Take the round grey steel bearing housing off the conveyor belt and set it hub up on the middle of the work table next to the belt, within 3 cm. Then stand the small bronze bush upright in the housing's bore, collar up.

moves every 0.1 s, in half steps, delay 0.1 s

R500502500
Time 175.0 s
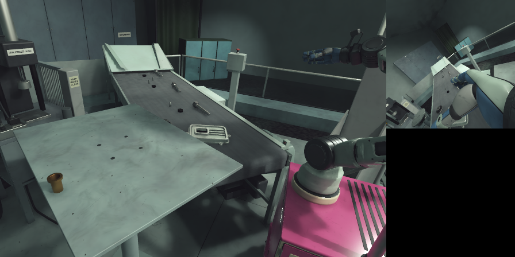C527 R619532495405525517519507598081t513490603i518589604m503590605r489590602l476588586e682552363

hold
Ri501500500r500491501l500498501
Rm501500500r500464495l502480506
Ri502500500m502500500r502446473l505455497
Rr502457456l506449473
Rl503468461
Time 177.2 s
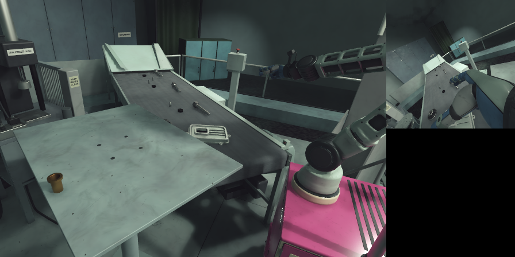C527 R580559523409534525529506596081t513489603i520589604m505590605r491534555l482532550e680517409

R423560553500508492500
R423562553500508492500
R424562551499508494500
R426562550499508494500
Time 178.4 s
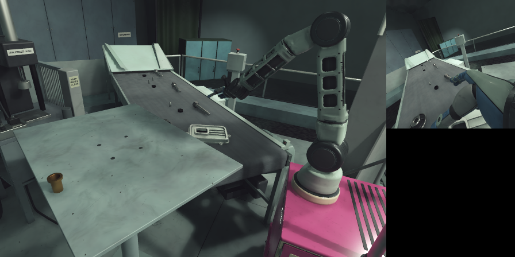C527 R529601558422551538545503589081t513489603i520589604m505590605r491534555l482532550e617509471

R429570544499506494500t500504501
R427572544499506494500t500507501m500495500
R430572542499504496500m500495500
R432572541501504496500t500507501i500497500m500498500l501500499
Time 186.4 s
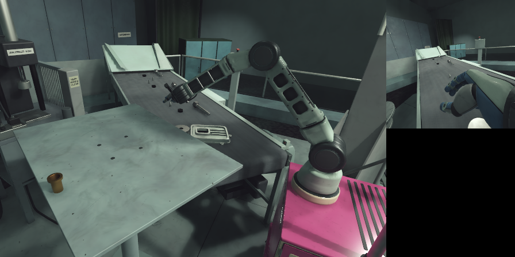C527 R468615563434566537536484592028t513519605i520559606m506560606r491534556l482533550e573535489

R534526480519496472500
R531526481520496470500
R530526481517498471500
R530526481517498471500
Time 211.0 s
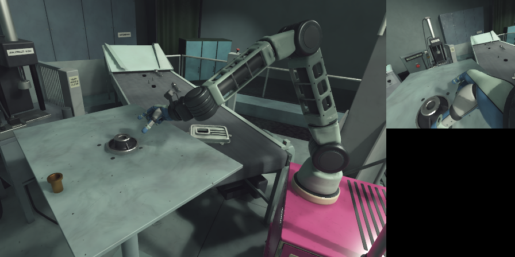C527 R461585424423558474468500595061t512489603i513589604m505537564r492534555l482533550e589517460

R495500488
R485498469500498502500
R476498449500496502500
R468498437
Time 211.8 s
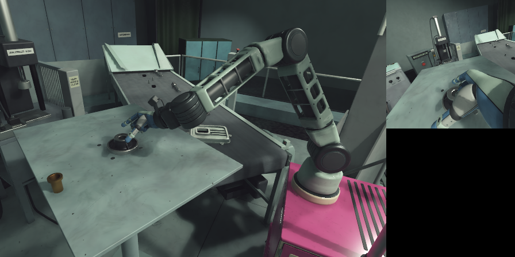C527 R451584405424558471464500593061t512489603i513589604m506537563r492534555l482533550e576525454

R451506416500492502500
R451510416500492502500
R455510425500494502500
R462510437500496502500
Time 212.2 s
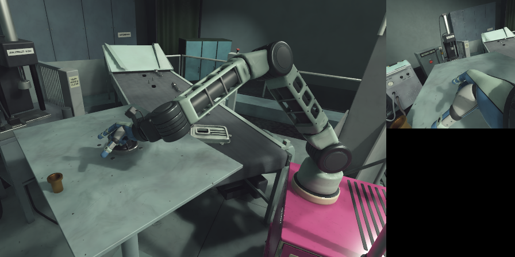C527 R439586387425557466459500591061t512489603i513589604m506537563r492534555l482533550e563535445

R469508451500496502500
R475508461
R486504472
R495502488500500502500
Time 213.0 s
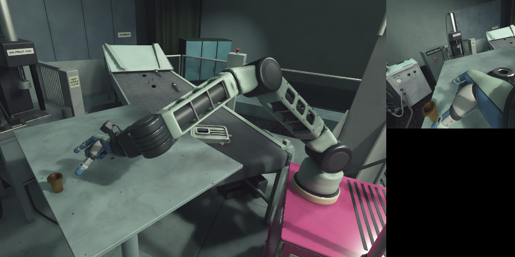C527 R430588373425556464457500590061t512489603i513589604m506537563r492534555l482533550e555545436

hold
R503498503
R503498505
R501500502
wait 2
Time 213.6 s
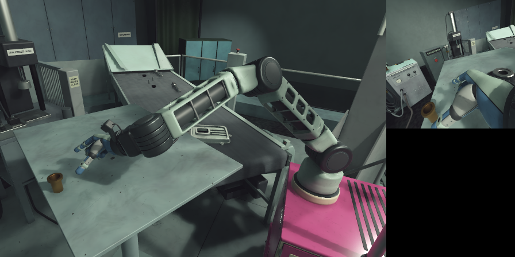C527 R430588374425556464457500590061t512489603i513589604m506537563r492534555l482533550e555545436

R493506486t500504501i500496501
R480512472t500512501i500488501
R473518469t500512501i500488501
R474518471t500513500i500487500
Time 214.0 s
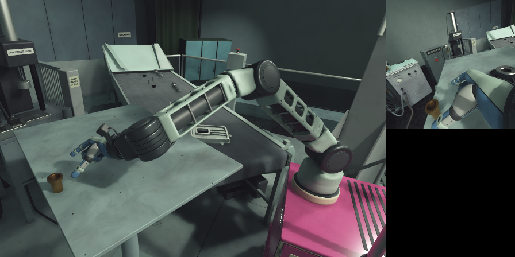C527 R428589371426556464457500590054t512494604i513584605m506537563r492534555l482533550e553548433

R477518478t500504500i500494500
R480516483t500506500i500495500
R482514489t500506500i500495500
R488510491t500503500i500498500
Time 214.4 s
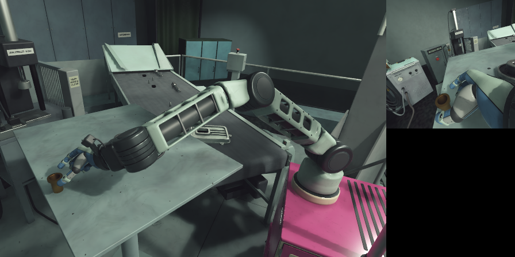C527 R422593366426556464457500590037t512505605i513572605m506537563r492534555l482533550e548556428

Rt500502500i500496500
R500500500t500499500i500501500
hold
Rt500507500i500492500
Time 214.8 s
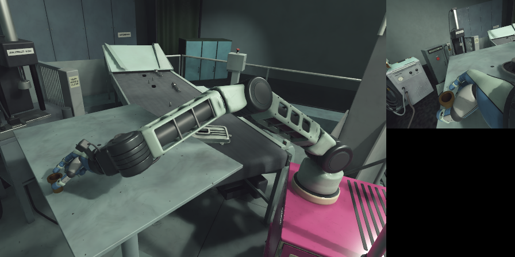C527 R420595365425556464457500590031t512509605i513568605m506537563r492534555l482533550e547559426

Rt500512500i500488500
Rt500512500i500488500
Rt500510500i500495500
Rt500501499
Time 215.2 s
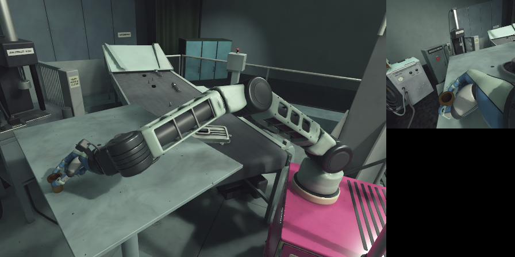C527 R420595365425556464457500590019t512517605i513560605m506537562r492534555l482533550e547559426

Rt501505498i501493498m500500498r500500498l501500499
R502500500i501492498m500500497l501500498
Rt501508499i501491498r500500497
Rm500500497l500500498
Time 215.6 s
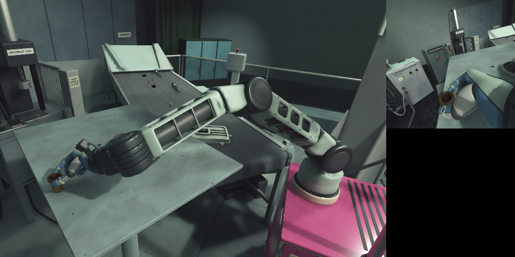C527 R420595365425556464457500590019t513516604i513559605m506537561r492534554l482533549e547559426

Rt500509499r500500498l500500498
Rm500500497r500500498l500500498
R502492500
R502480500m500500497r500500498l500500498
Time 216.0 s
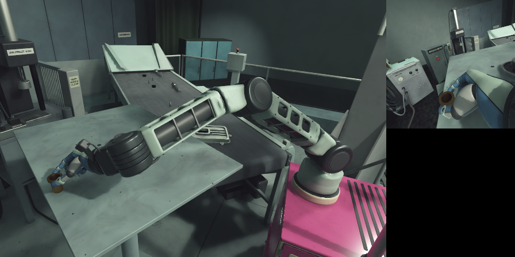C527 R420595365425556464457500590019t512517604i513559605m506537558r492534551l482533546e547559426

R504466501
R504458501
R502456500t501509499r499501499l500501499
R502458500
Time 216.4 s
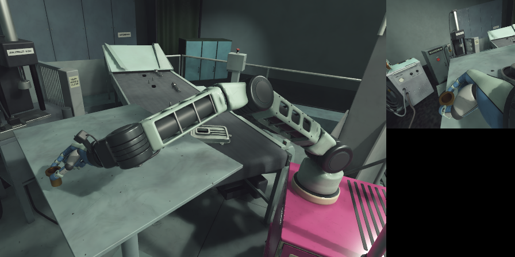C527 R420589365425556464457500590019t512517604i513559605m506537555r492534550l482533545e548558426

R502468500
R502486500
Rr500501499
R504500501
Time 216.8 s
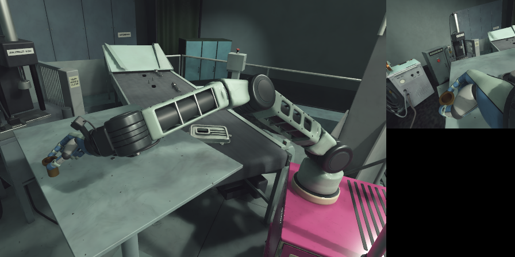C527 R420582365425556464457500590018t512517605i513559605m506537555r491535549l482534544e548557425

hold
R507496512
R517490533498500500500
R524484553494502499500
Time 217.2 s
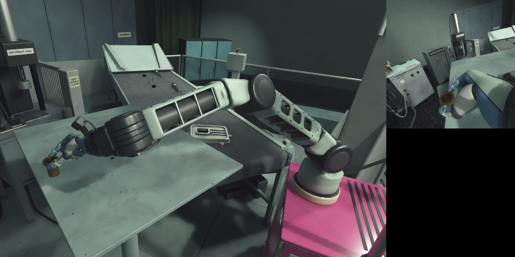C527 R420582365425556464457500590018t512517605i513559605m506537555r491535548l482534544e549556426

R530482563492504498500
R536484573491504496500e528450569
R541486584489506493500
R541490593487506493500
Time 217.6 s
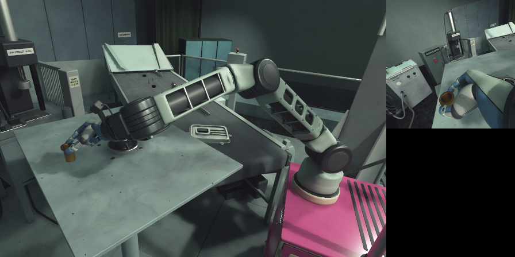C527 R426579379425555463459505591018t512517605i513559605m506537555r491535548l482534544e554545439

R544490595487506495500
R544494595487508495500
R543496593487508493500
R539500586489506493500
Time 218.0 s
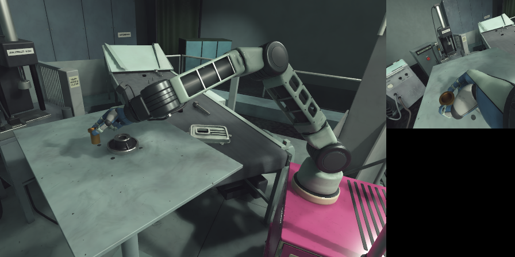C527 R436577399426555461464516592018t512517605i513559605m506537555r491535548l482534544e565534454

R537504577491504496500
R531510565493502496500
R524516551495502497500
R518522535
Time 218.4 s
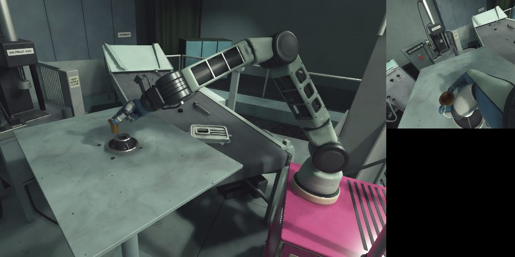C527 R443578415426554460468524592018t512517605i513559605m506537555r491535548l482534544e575527464

R511524521
R505518512
hold
hold
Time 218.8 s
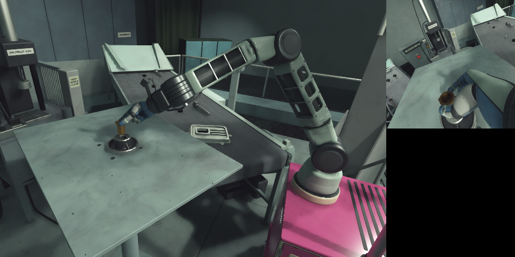C527 R446582421426554460468525591018t512517605i513559605m506537555r491535548l482534544e577525466

R502500499
hold
hold
hold
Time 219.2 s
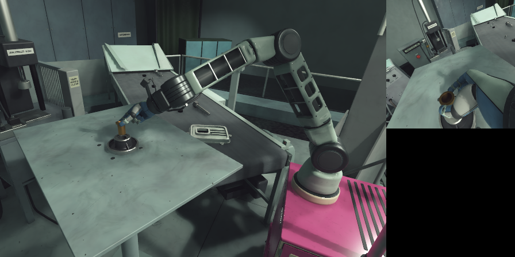C527 R446582421427555460468525591018t512517605i513559605m506537555r491535548l482534544e577525466

R501500496
hold
hold
hold
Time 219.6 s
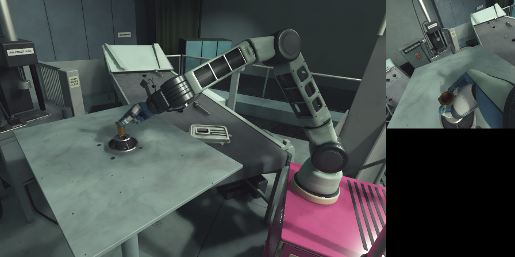C527 R446582421427555460468525591018t512517605i513559605m506537555r491535548l482534544e577525466

R504508501
R504516501500500498500
R502516500
R502512500
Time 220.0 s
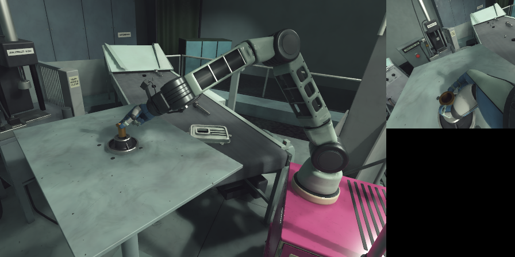C527 R446585421427555460469525592018t512517605i513559605m506537555r491535548l482534544e577526466

R501506502
R501502506501500502500
R501500502509500504500
R503500495517500506500
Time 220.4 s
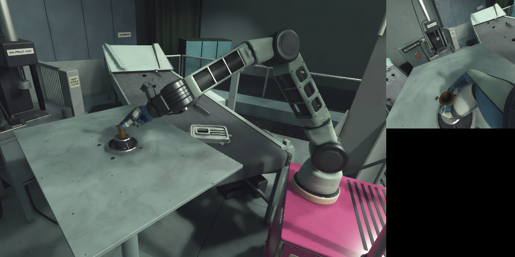C527 R446586422427555460468524592018t513517605i513559605m506537555r491535548l482534544e576526466

R504500491521500507500
R504500491521500507500
R504500493517500506500
R504502493515502506500
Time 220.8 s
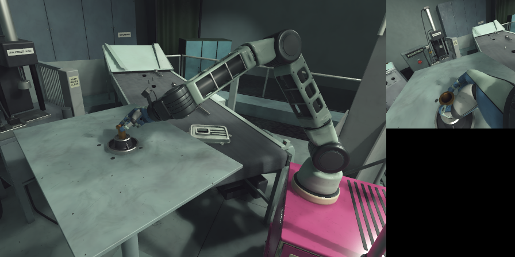C527 R446586420424557469467509594019t513517605i513559605m506537555r491535548l482534544e576526462

R504504493511502505500
R503506497505500503500
hold
R502502499502500500500
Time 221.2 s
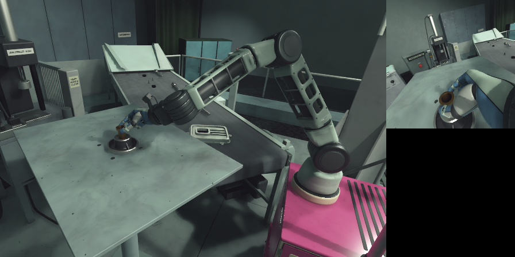C527 R446587420422557473468501595019t513517605i513559605m506537555r491535548l482534544e575526460

hold
hold
hold
hold
R504508499
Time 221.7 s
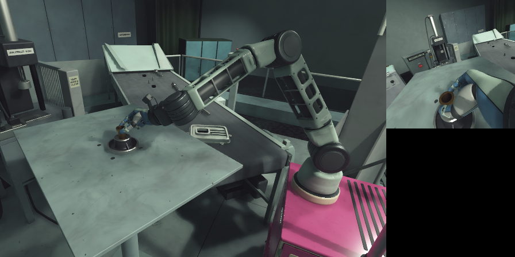C527 R446587419422557473468501595019t513517605i513559605m506537555r491535548l482534544e575526459

R504516499
R502520499e492506506
R500518500
R502516500
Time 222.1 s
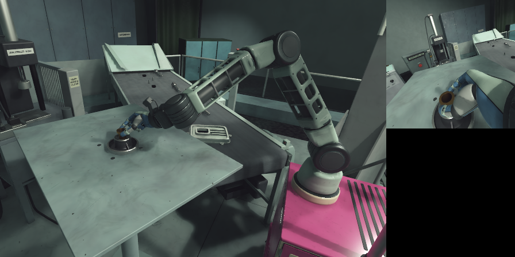C527 R446590419422557473468501595018t512517605i513559605m506537555r491535548l482534544e574527460

R502514500t501506499i501494499
Rt500502500i500498500
Rt500499500i500501500
R502500499t500498500i500502500
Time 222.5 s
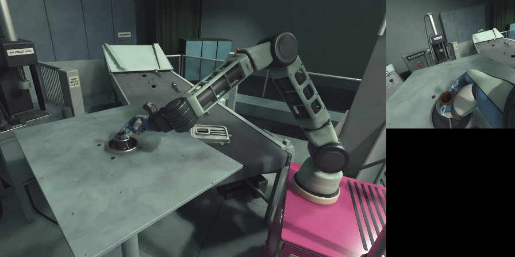C527 R446592419422557473468501595019t513516605i513559605m506537555r491535548l482534544e573528460

Rt500497500i500503500
Rt500496500i500504500
Ri500505500m500500503r500499503l500499503
Rm500500505r500499504
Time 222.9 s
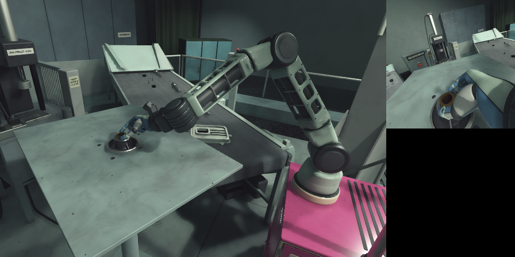C527 R446592419422557473468501595024t513513605i513563605m506537555r491535548l482534544e573528460

Rm500500505r500499503
Rm499500504r500500502l500500501
Rm499500503r500500502l500500501
Rl500500501
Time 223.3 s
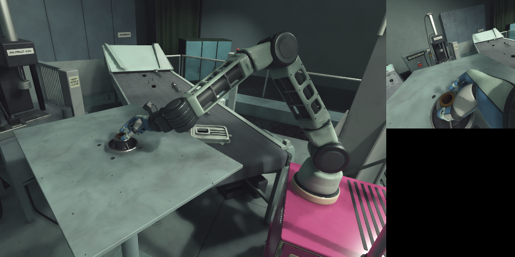C527 R446592419422557473468501595027t513511605i513566605m506537560r492534552l482533547e573528460

Rt500501500m500500501r500500502l500500501
Rr500500502l501500501
Rl501500501
R502498500l500500501
R506484501l500500501
R512468503t500496500i500504500l500500501
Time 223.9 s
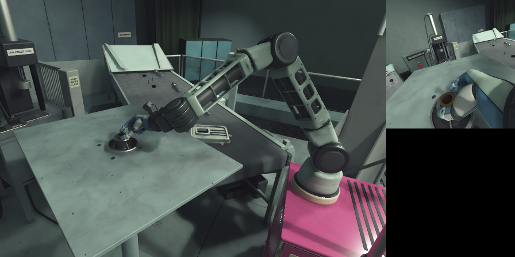C527 R446592419422557473468501595027t513512605i513566605m505537562r492534555l482533549e573528460

R521456507t500488500i500513500
R530448512t500486500i500514500
R545440517
R555438518i500503500
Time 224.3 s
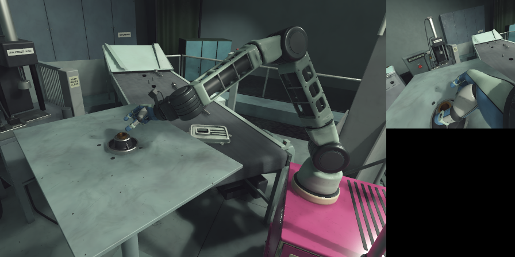C527 R451582421422557473468501595045t513500605i513579605m505537562r492534555l482533550e580523460

R559440519
R557446520
R551456519
R540466514
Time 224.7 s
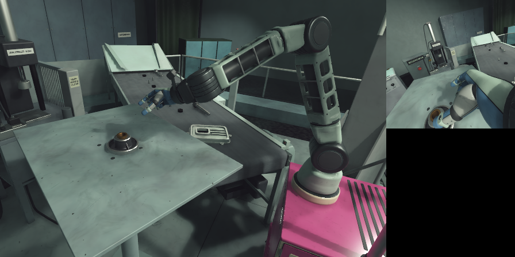C527 R464569426422557473468501595049t513497605i513580605m505537562r492534555l482533550e596514460

R523482506
R510494502
hold
hold
